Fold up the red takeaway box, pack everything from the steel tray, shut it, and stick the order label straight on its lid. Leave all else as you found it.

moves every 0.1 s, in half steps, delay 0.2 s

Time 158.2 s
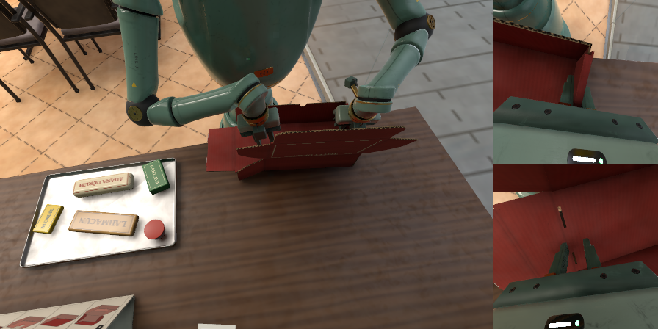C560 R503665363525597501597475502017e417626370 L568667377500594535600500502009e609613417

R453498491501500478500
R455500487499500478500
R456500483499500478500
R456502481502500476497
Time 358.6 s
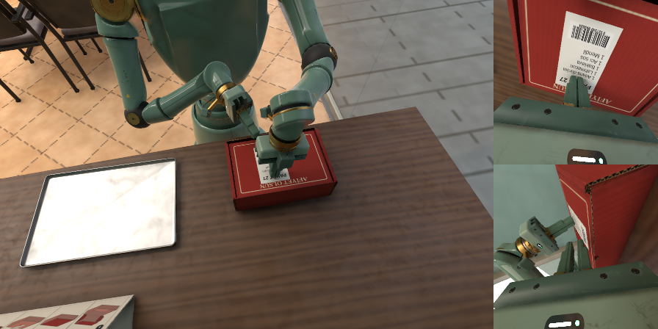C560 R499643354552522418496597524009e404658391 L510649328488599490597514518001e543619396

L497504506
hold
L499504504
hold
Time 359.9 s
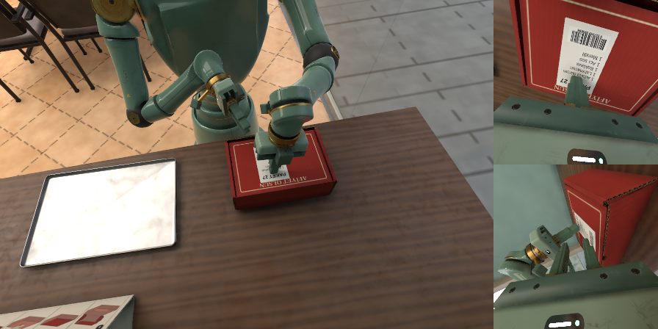C560 R492636354548532418493594533036e405658392 L509648329488599491598513515000e544618396

R442484485521510509500 L498498514
R444486484521510509508 L498500514
R444490484521510509500 L498502516
R444492486523510509509 L497500518
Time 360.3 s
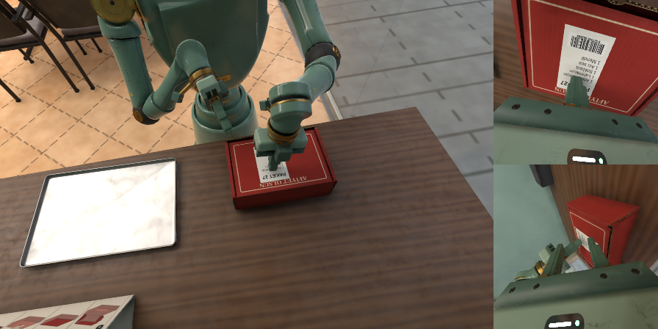C560 R478632350540549423490586550053e411661398 L509647332488599491598513515000e545619397

R443492488523510509500 L499498518
R447494488521510509500e579496526 L498498514
R469498493e531492496 L499500508
R488498498504504503500e479492467
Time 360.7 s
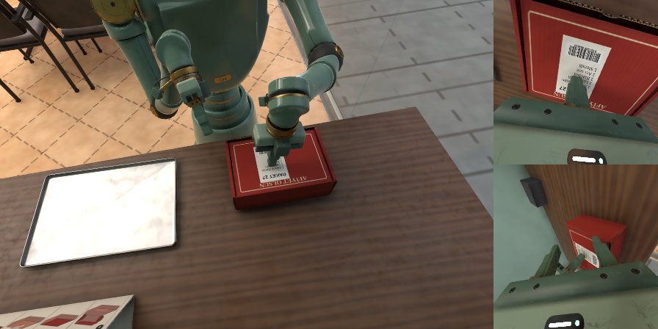C560 R466631347532564430488576563062e425662404 L508647335488599491598513515000e548620399

Re452490453
R500498500e447486448
Re443480445 L500498502
Re440474443
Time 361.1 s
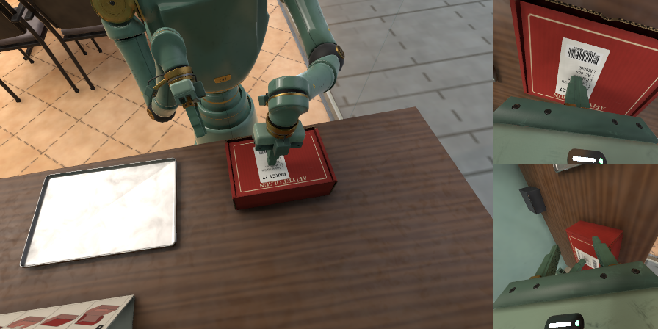C560 R465631347530565430488575565062e417659396 L508648335488599491598513515000e548620399

Re436466438
Re435456436
Re433444433
Re433432431
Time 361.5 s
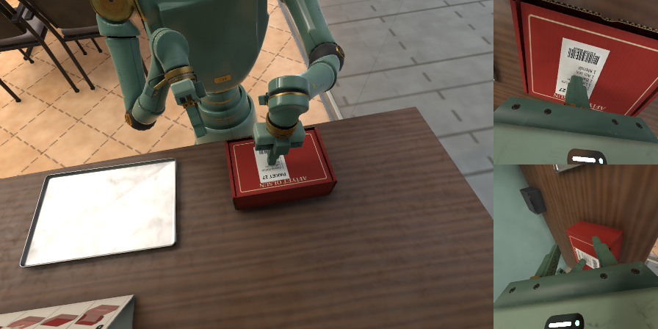C560 R465631346529565430488575565062e404652382 L508648336488599491598513515000e548620399

Re439424436
Re446418441
Re453414449
Re460412456
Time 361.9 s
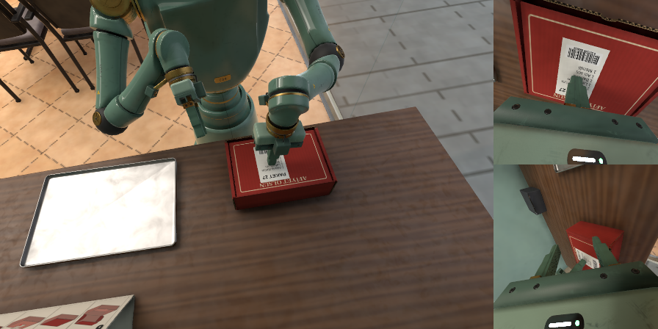C560 R465631346529565430488575565062e392636369 L508648335488599491598513515000e548620399

Re467412461
R502498502502498498509e473414466
R486498498508500501500e467418477 L499500504
R461494490515504506506 L499500508
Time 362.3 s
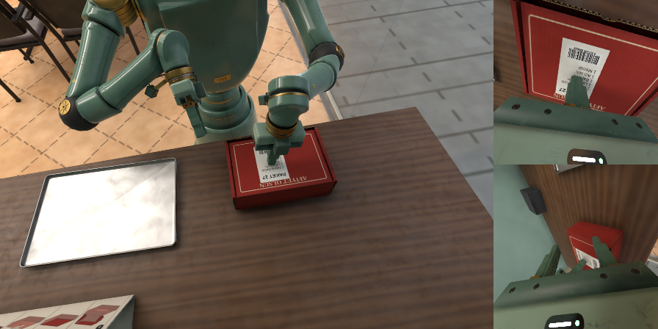C560 R465631346529565430488575565071e385618360 L508648336488599492598513515000e548620399

R449492488519508507500 L499502510
R453494491519508507503 L499504510
R465498493515506506500 L499506506
R475500494512504504500 L499504504
